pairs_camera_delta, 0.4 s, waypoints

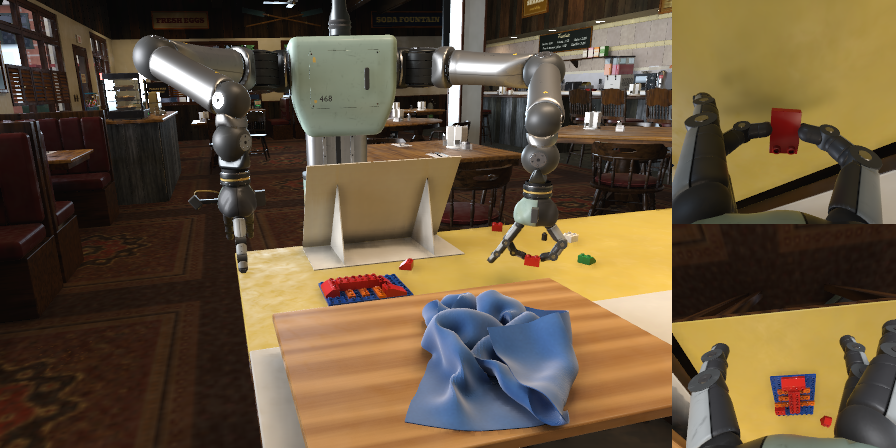R -198 62 1050, 3 96 26, -21 -25 95, 126, tips 0 -76 145, 23 102 129, 0 73 147, -23 102 129. L 448 82 1137, 3 96 26, 91 8 -41, 26, tips 0 24 129, 23 -85 143, 0 -20 130, -23 -87 141. Base. Camera 450, -3 -96 -26

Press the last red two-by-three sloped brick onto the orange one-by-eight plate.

R: position x=+0 y=+0 z=+0 thumb thumb_x=+0 thumb_y=+1 thumb_z=+0 index index_x=+0 index_y=+0 index_z=+0 middle middle_x=+0 middle_y=+0 middle_z=+0 ring ring_x=+0 ring_y=+0 ring_z=+0 | L: position x=-154 y=-10 z=+17 rotation rx=+0.1 ry=+23.2 rz=+6.5 grip=-15 thumb thumb_x=+0 thumb_y=-6 thumb_z=-2 index index_x=+0 index_y=-5 index_z=-3 middle middle_x=+0 middle_y=+7 middle_z=-3 ring ring_x=+0 ring_y=-3 ring_z=-2 | base forward=+0 left=+0 turn_left=+0.0
